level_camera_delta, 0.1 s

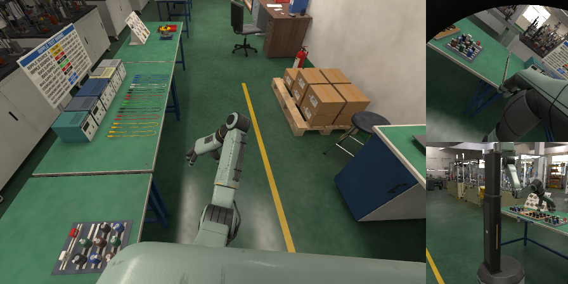R -32 691 495, 0 100 0, -100 0 7, 115, tips 19 -13 148, 27 125 149, 5 126 150, -16 126 145. Base. Head -86 48. Camera 937, 0 74 67, 100 0 0

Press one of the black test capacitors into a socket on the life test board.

R500500500500500500500t500500500 B500500538
